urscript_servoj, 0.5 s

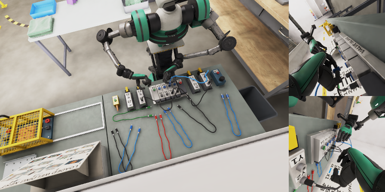R joints -52 54 39 132 -58 43 37, 371 -263 141, 86 23 -46, -26 97 0, 11, tips 18 29 106, 17 65 107, 7 43 74, -10 40 66, -21 39 59. L joints 65 33 -114 127 -44 -56 17, 360 -87 99, 97 -17 -19, 18 98 0, 2, tips 18 -34 106, 18 -57 108, 7 -45 62, -10 -43 56, -22 -42 51. Torso joints 284. Base. Camera 863 -331 992, -46 4 -89, 25 96 -9
servoj([-0.9045, 0.9410, 0.6783, 2.3005, -1.0070, 0.7470, 0.6391]) # right
rq_move(227) # right
set_thumb([0.018, 0.029, 0.106]) # right
set_index([0.017, 0.065, 0.107]) # right
set_middle([0.007, 0.043, 0.074]) # right
set_ring([-0.010, 0.040, 0.066]) # right
set_little([-0.021, 0.039, 0.059]) # right
servoj([1.1299, 0.5815, -1.9810, 2.2177, -0.7662, -0.9808, 0.2903]) # left
rq_move(249) # left
set_thumb([0.018, -0.034, 0.106]) # left
set_index([0.018, -0.057, 0.108]) # left
set_middle([0.007, -0.045, 0.062]) # left
set_ring([-0.010, -0.043, 0.056]) # left
set_little([-0.022, -0.042, 0.051]) # left
set_torso([0.284])
set_base([0.000, 0.000, 0.0000])

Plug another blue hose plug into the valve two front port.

rq_move(226) # right
set_thumb([0.018, 0.028, 0.106]) # right
set_middle([0.006, 0.043, 0.074]) # right
set_ring([-0.010, 0.040, 0.065]) # right
set_little([-0.020, 0.039, 0.059]) # right
servoj([1.1306, 0.5825, -1.9808, 2.2164, -0.7657, -0.9769, 0.2916]) # left
rq_move(254) # left
set_thumb([0.019, -0.049, 0.098]) # left
set_index([0.022, -0.042, 0.098]) # left
set_middle([0.007, -0.045, 0.063]) # left
set_ring([-0.011, -0.042, 0.057]) # left
set_little([-0.021, -0.041, 0.052]) # left
